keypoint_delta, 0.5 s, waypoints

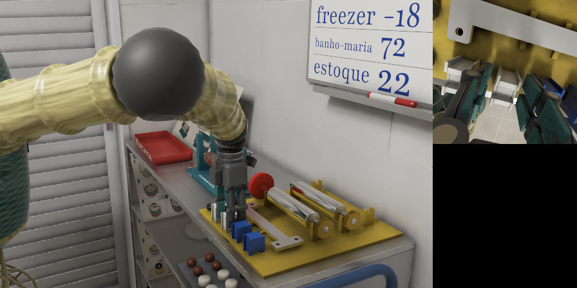R 27 494 971, 0 100 -1, 42 -1 -91, 44. Base. Camera 546, -1 30 95, 100 2 0

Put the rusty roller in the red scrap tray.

R499473501493500516508500484 B500500500
